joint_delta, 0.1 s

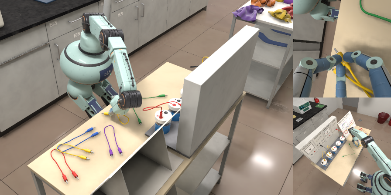R joints 41 65 42 -2 110 -12, 335 -367 34, -61 37 -70, 59 -37 -71, 7, tips 0 -9 144, 12 4 145, -11 3 145. Torso joints 205. Base. Camera 1004 -1303 984, -37 70 -61, 88 48 2

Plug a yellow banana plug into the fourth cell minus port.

R499498497501507501493t500502499i490497495m509498495 B500500500
